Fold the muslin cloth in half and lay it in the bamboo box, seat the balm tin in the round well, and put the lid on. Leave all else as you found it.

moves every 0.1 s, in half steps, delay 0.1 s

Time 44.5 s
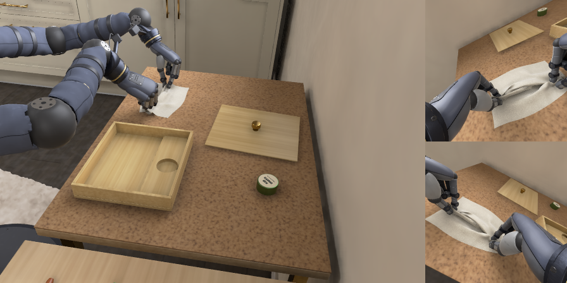C537 R458633468502596528600500490000t515534625i516553626m507543566r490541558l478541552e425587375 L468633502495596473401500516000t514462626i518445626m507456566r490458558l478459553e367609526

R521512491t500462492i500546491m500500502r500500504e498504502 L508510497t501548490m500500505
R519510494t500484495i501527490m500500504r500500502l500500502e498504502 L510506499t501532489r500500502l500500502
R517504492t500499500i501517492e497512506 L508502499t500513494r500500502e541500475
R513502494t500505502i499500500 L506502497t499494503l500500502e539494475
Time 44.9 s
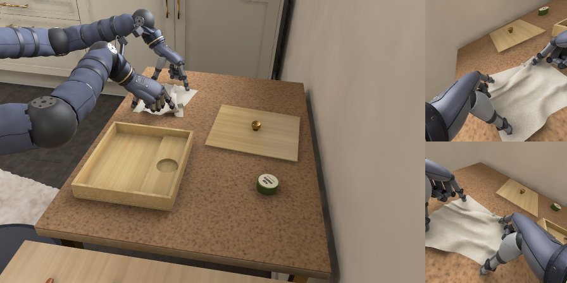C537 R463634467503596527599500490081t515482621i516613621m507543572r490540565l478540557e425586374 L471634502495596473401499516081t516522619i516394624m507457574r490459563l478460557e369610525

R512504497i499493503l501500501 L506502499t499489505i499500500r500500502
R510506497t500503501i499491504 L504506499t500489505r500501502l501501502
R506504497i500493503 Ll501501501
Rt499505502i500494503l500499501 Lt500498501
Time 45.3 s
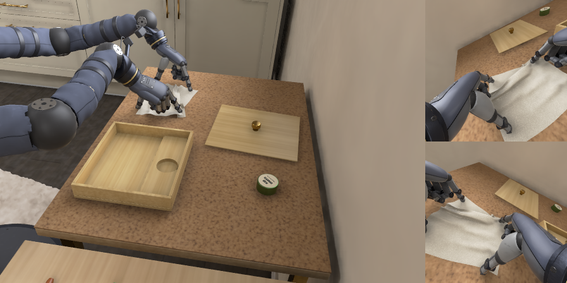C537 R466634466503596527599500490078t516484622i515610622m507543574r490540566l479540558e425587374 L473634502495596473401500516074t515515622i515394624m507457574r490459565l478460559e371609524

Ri500495502
Rt499504502i500495502 Lt499498501
Rt499504501i500495502
hold
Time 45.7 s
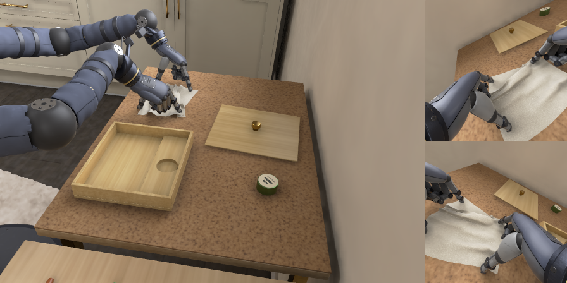C537 R466634466503596527599500490074t516487623i516607623m507543574r490540566l478539559e425587374 L473634502495596473401500516073t515513623i515394624m507457574r490460566l479461560e371609524

R496504499t498504502i499495502 L496500501
R494496501 L494492501t499498501
R492488501 L492484501i500501500
R488482500t499500500 L490480501t500501500
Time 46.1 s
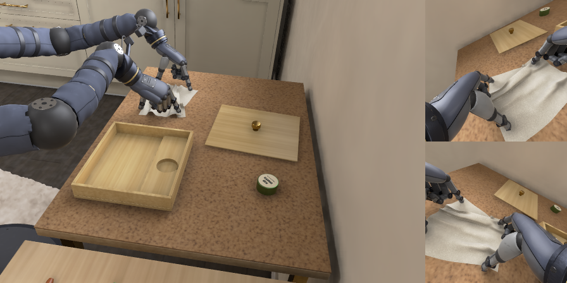C537 R466633466503596527599500490068t514491624i515603625m507543574r490540566l478539559e425586374 L473633502495596473401499517071t515511623i515394624m507457574r490460566l479461560e371609524

R490480499t500498499i500502499 L490480501
R494488499t501497499i500504499 Li500499500
hold
hold
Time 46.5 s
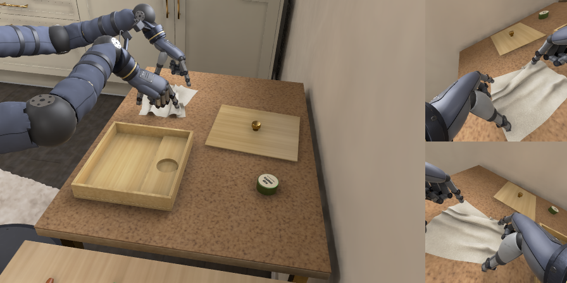C537 R465630466503596527599500490070t514489623i515605624m507543574r490540566l478539559e425584374 L472629502495596473401500516072t515512623i515394623m507457574r490460566l479461560e370607525

hold
R494502499t500502500i500496501 L494500499t500497501i500501501
R488500500t500514502i500486502 L486498500t500489502i500509502
R482500498t500517501i500484501 L476498503t500487501i500511501
R474498499500500502500t500515500i500487500 L467498506500500502500t500488500i500515501
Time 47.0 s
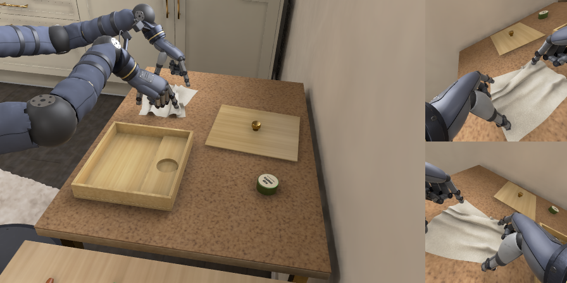C537 R465630466503596527599500490064t515493624i515599625m507543574r490540566l478539559e425585374 L471629502495596473401499516066t515508624i515398624m507457574r490460566l479461560e369607525

R468498500501500504500t500511500i500489500 L459498507t500491499i500512500
R466498500501500504500t500505500i500495500 L454498506499500504500t500489500i500512500
R464498501501500504500t501517499i502483499m500500498r500500498l501500499 L452498506t500493500i500505500
R466498498501500506500t500503500i500498500m500501500r500499500l501500500e499504506 L453498508501500504500t501482499i501516499m500500498r500500498l500500498
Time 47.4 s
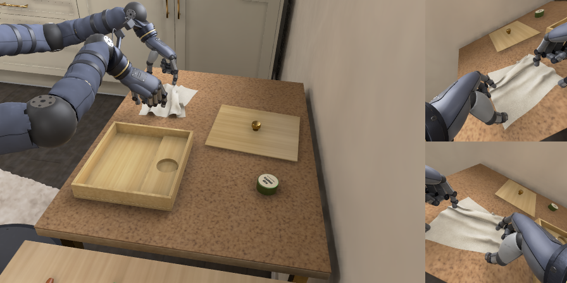C537 R459629466501596528599502490039t515509624i515583625m507543574r490540566l478539559e425585373 L463629503493596473401497517042t515493624i515415625m507457574r490460566l479461560e363607529

R466500500t501513499i501488499m500500498r500500499l500500499 L455500508501500506500t500498500i500503500m499500500r499500500l501500500
R472500500501500504500t499496500i499505500m500500501r500500501l500500501 L460500505t501487499i501514499m500500499r500500499l500500499
R474502499501500506500t500496500 L464502505501500504500t500505500i500495500m500500501r500500501l500500501
R478506501 L470506504
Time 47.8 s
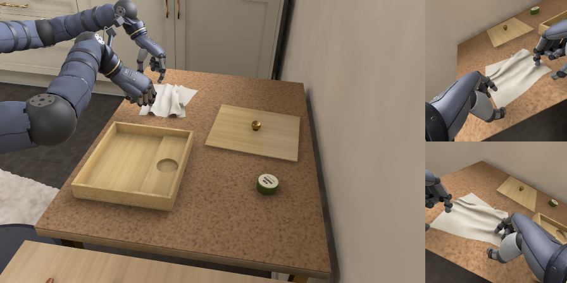C537 R452629466498596528599505490024t515520624i516573625m507543573r490540565l479539559e425584373 L454628504490596474402494517026t515482624i515425625m506457573r490460565l479461559e355605532

R482510500 L476510503
R486514500 L480514503
R488518500 L484516502
R490518499 L488516503
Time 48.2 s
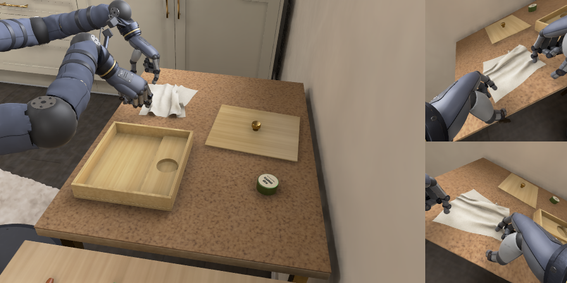C537 R449630467496596529599507490033t515514624i515580625m507543574r490540566l479539560e425586374 L449630505488596474402493517033t515486624i515421625m506457574r490460566l479461560e350604533

R494514499 L490514503
L494508501
hold
hold
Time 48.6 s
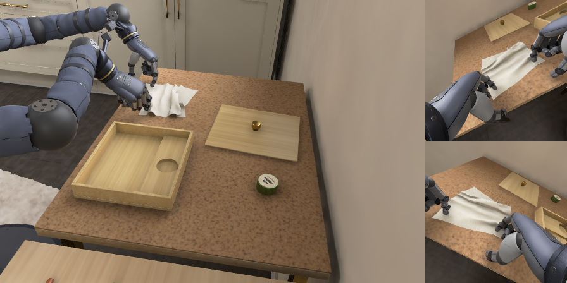C537 R448633467497596529599507490033t515514624i515580625m507543574r490540566l479539560e425587374 L447633505489596474402493517033t515487624i515420625m506457574r490460566l479461560e348604534

Ri500500501
Li500499500
L496504502
Ri500501500 L496506502
Li499499501
hold
Li499498501
R496506501
R494506501
